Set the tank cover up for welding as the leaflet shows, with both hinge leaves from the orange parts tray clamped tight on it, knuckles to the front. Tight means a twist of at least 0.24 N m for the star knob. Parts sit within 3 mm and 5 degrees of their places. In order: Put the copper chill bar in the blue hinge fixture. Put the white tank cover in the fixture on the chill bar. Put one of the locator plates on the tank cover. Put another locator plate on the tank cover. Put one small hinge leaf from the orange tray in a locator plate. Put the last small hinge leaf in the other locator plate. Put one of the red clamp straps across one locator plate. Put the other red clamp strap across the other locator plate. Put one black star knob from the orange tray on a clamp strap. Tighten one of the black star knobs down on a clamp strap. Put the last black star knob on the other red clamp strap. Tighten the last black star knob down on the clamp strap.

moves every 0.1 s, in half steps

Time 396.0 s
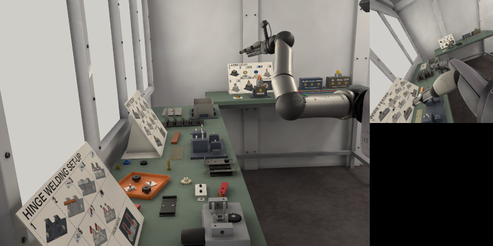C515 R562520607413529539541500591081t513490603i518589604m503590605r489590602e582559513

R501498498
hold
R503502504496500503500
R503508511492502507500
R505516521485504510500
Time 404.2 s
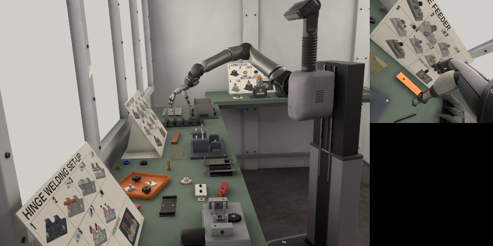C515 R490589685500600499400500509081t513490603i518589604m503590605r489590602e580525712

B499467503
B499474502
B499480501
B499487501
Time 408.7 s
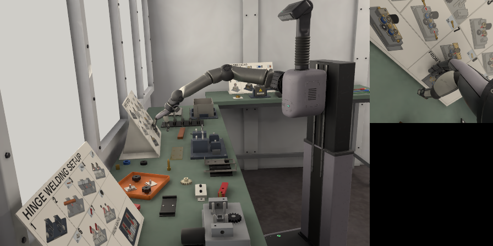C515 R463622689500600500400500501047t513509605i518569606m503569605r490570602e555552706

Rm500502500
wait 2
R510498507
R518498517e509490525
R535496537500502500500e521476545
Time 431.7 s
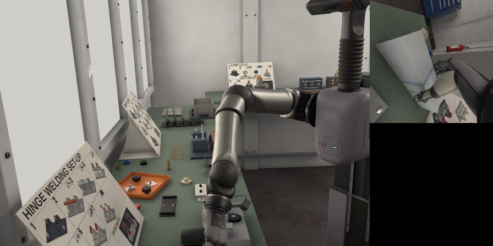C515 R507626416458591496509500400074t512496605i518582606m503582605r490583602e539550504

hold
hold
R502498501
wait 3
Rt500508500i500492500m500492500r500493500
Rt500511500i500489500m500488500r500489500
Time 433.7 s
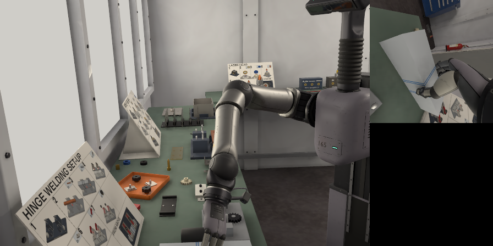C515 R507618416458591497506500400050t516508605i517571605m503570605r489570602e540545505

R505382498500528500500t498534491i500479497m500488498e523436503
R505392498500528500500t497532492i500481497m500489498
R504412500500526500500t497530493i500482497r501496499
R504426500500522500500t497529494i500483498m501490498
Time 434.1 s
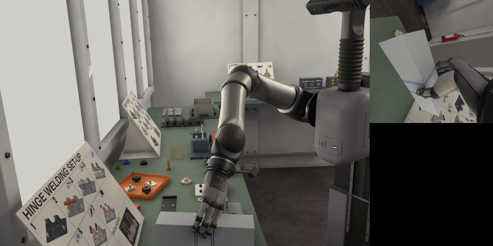C515 R507600416458591504490500401050t515508605i517570605m503570605r490570602e544535505

R504444500499516502500t497528494i500484498
R504466500
Rr500496500
Rt498531493i500483498
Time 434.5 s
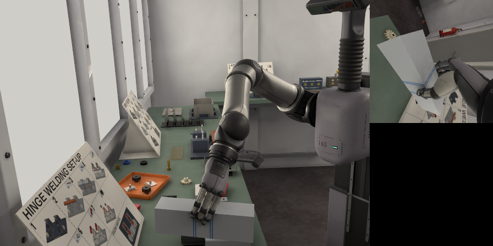C515 R508594416458591507483500401050t514507605i518570605m504570605r490570602e546531505

Rt498534492i500481497m500489498
Rm500488498
B500499497
B498497490
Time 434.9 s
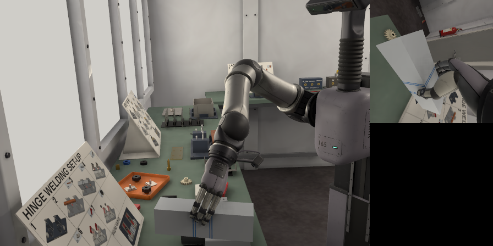C515 R507594416458591507482500402050t513508605i518570605m503570605r490571602e546531505

B497494479
B495490468
B494487458
B492485448
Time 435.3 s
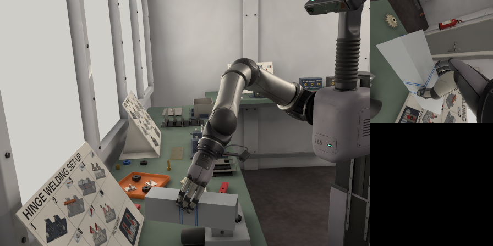C515 R499594433459591511474500404050t513508605i518570605m503570605r490571602e546531518

B491483440
Rt499533493 B489481434
B488479429
B488478425
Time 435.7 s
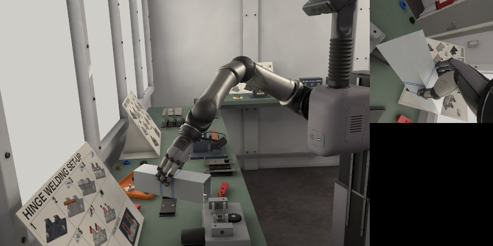C515 R487594465462591518457500409050t512507605i518570605m503570605r490571602e550531545

B488478423
B488478423
Rt501534491 B488478424
B488479427
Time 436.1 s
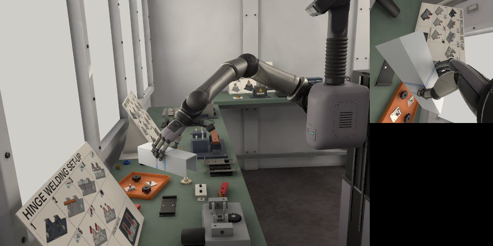C515 R481594518468591527435500424050t512507605i518570605m503570605r490571602e560531575

B489481432
Rt501536491i499480497 B490482439
B491484446
Rt501534492i499481497 B493487455
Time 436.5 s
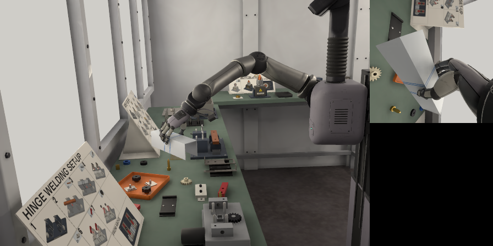C515 R486594556473591533422500438050t512507604i518570605m503570605r490571602e574531597

Rt500532493i499483497 B495490465
R501494494t500530494i499484498m500489498 B497493475
Rm500490498 B498496486
Rt500528495i500485498r500496500
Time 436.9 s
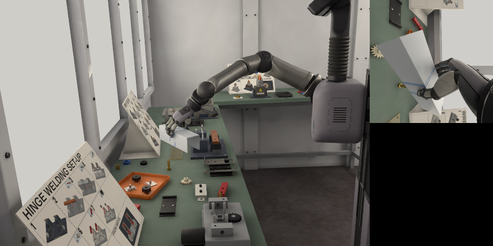C515 R490594572476591535417500444050t512507604i517570605m503570605r490570602e581531605

hold
hold
Rt500532493i499483498m500489498
Rt501535492i499481497
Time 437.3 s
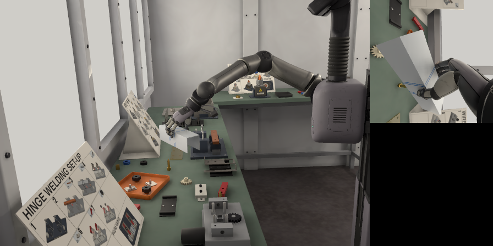C515 R490594571476591535417500444050t513507604i518570605m503570605r490570602e581531605

Rt501536491i499480497m500488497r500495499
Rt501537490
hold
hold
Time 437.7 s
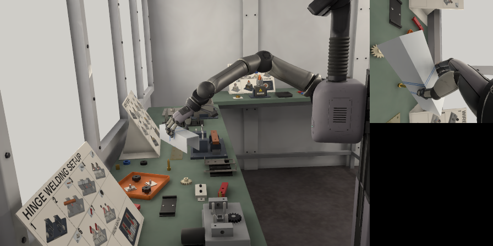C515 R490594572476591535417500444050t513507604i517570605m503570605r490570602e581531605

R509494509500502500500t500536491
R519494524500504500500t500535492i500481497
R532492551500508500500t500533493i500482497m501489498
R544492574500512500500t499531493i500483497r501496500
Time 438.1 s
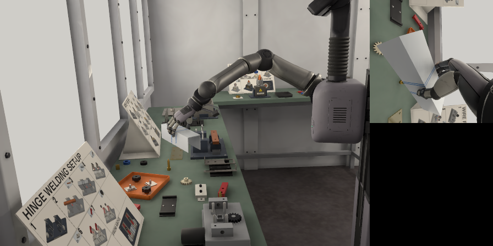C515 R492594576477591535416500446050t513507605i518570606m503570605r490570602e583529608

R554492593498518499500t499530494i500484498m500490498e546464554
R560494603498522499500t499529494i500485498e551466557
R563494607498526499500t499528495r500496500e555468555
R563494607499528497500e557472551
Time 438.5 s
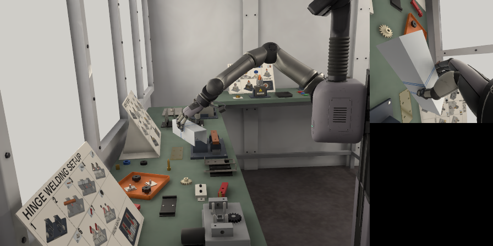C515 R501594593482591537410499457050t513507604i518570605m503570605r490570602e592523617

R563494607499528497500t499530494i499484498e556476548
R563494607499528497500t499533493i499483498e557480547
R563494607500528500500t500535492i499482497m501489498e558484547
R563494607500528500500t500537491i500480497m501488498r500495499
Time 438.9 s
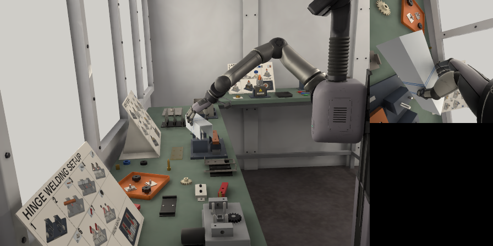C515 R512594613489592539404500473050t513507605i518570606m503570605r490570602e602519626

R563496607498528499500i500480496
R561500606499528497500m500488497
R559510605499526497500e551508544
R558524599501524498500t500536491i499481497r500495500e547516544
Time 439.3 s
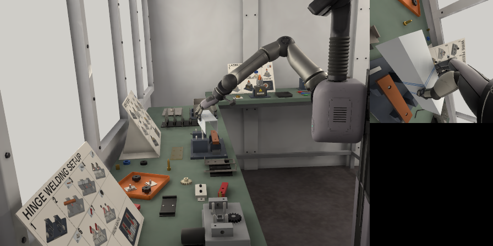C515 R523595633496592539401500489050t513507605i518569605m503570605r490570602e612518634

R554540590500520500500t500535492i499482497m500489498e535524541
R544552574500514500500t500534492i499483497r500496500
R530550546500508500500t500533493
R516540517
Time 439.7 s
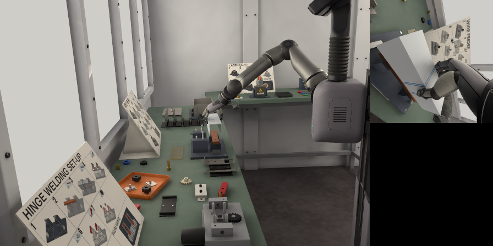C515 R531604647500592539400501499050t513507605i518569605m503570605r490570602e617523640

R504520500t500532493
R503506495
hold
hold
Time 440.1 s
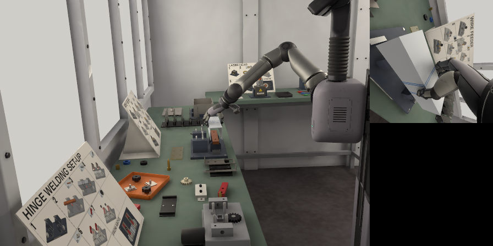C515 R531607648500592539400501499050t513507605i518569605m503570605r490570602e616524641

hold
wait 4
R501492494
hold
hold
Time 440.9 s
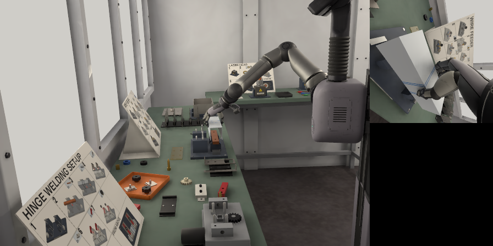C515 R531607647500592539400501499050t513507605i518569605m503570605r490570602e616524641

hold
hold
R500502496500502500500
R498514495500504500500
R500524496
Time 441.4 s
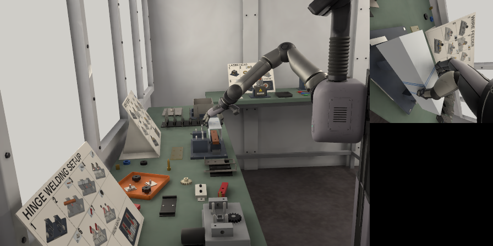C515 R531609647501592539400501500050t513507605i518569605m503570605r490570602e615525641

R501532494
R502540496
R503550495
R502548496
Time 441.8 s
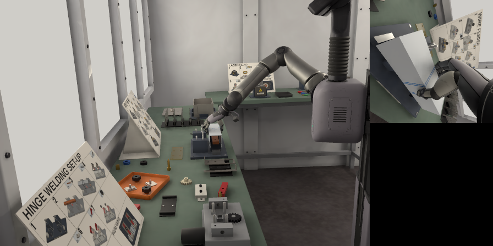C515 R531618647501592539400501501050t513507605i518569605m503570605r490570602e612529643

R502542496
R502530496
R503518495
R502508496
